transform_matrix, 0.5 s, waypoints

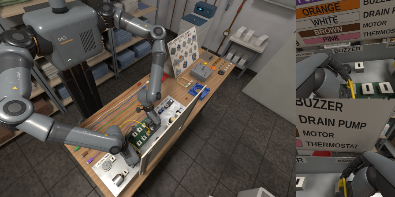R 653 -107 56, 6 42 -91, 91 -40 -13, 1, tips 14 35 123, 25 60 125, 6 45 63, -14 42 56. L 600 44 58, 4 -42 -91, -94 -33 11, 2, tips 15 -33 123, 25 -59 125, 6 -45 63, -14 -42 56. Base. Camera 791 -278 858, -36 49 -79, 75 66 8
right matrix: 0.421 0.905 0.057 0.653 0.813 -0.404 0.419 -0.107 0.403 -0.130 -0.906 0.056; gripper: 0.001; thumb: 0.014 0.035 0.123; index: 0.025 0.060 0.125; middle: 0.006 0.045 0.063; ring: -0.014 0.042 0.056
left matrix: 0.350 -0.936 0.040 0.600 -0.843 -0.333 -0.422 0.044 0.409 0.114 -0.906 0.058; gripper: 0.002; thumb: 0.015 -0.033 0.123; index: 0.025 -0.059 0.125; middle: 0.006 -0.045 0.063; ring: -0.014 -0.042 0.056
base: 0.000 0.000 0.000

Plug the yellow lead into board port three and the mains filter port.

right matrix: 0.420 0.906 0.057 0.653 0.814 -0.403 0.418 -0.107 0.402 -0.129 -0.907 0.057; gripper: 0.012; thumb: 0.015 0.027 0.123; index: 0.026 0.067 0.124; middle: 0.006 0.044 0.068; ring: -0.014 0.041 0.061
left matrix: 0.348 -0.936 0.041 0.600 -0.844 -0.332 -0.421 0.044 0.408 0.112 -0.906 0.058; gripper: 0.013; thumb: 0.015 -0.026 0.123; index: 0.025 -0.066 0.124; middle: 0.006 -0.044 0.068; ring: -0.014 -0.041 0.061
